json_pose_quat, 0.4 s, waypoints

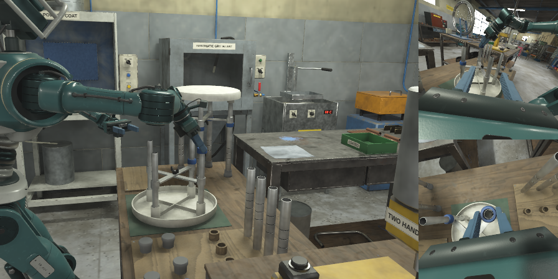R 550 -244 257, 51 -15 -85, -28 -96 0, 33. L 458 143 250, 12 -99 0, -99 -12 0, 56. Base. Camera -175 -1268 607, 58 78 -25, 81 -59 2
{"right": {"position": [0.550, -0.244, 0.257], "rotation": [0.040, 0.952, -0.134, 0.272], "gripper": 0.033}, "left": {"position": [0.458, 0.143, 0.250], "rotation": [0.468, 0.528, -0.470, 0.530], "gripper": 0.056}, "base": [0.000, 0.000, 0.000]}

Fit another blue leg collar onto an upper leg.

{"right": {"position": [0.550, -0.244, 0.217], "rotation": [0.040, 0.952, -0.134, 0.273], "gripper": 0.000}}
